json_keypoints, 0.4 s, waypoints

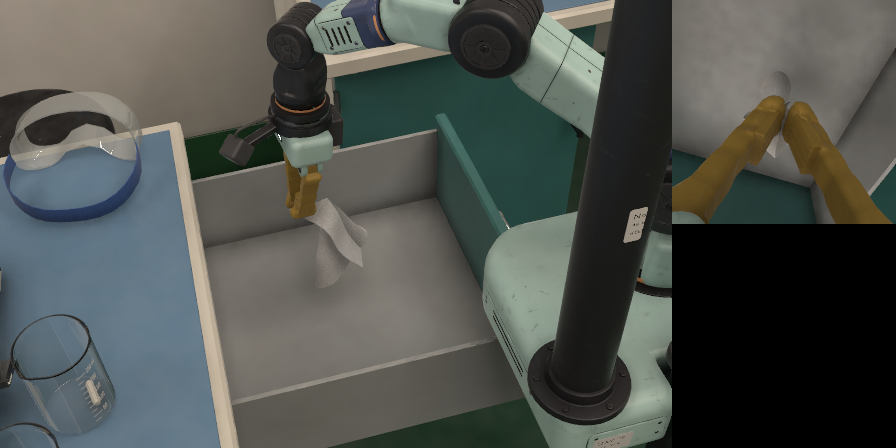R 284 327 195, -1 10 -99, 99 12 0, 2. Camera -449 408 889, 70 -11 -71, -23 -97 -7
{"arm": {"points": [284.8, 314.7, 314.0, 272.7, 325.6, 194.6, 294.4, 328.3, 194.7]}}

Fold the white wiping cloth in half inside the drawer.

{"arm": {"points": [278.6, 318.4, 319.3, 265.8, 329.5, 200.0, 285.5, 332.9, 199.9]}}
